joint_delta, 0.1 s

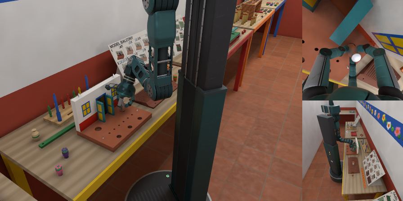R joints 86 -8 107 35 -112 47, 174 -260 66, 13 -27 -95, -64 -76 12, 23, tips 0 -20 152, 18 11 152, -16 9 152. Torso joints 756. Base. Camera 424 821 774, -30 -79 -53, -94 35 0

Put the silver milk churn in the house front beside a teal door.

R500504494499502498485t500514493i488488494m513489492 B500500500
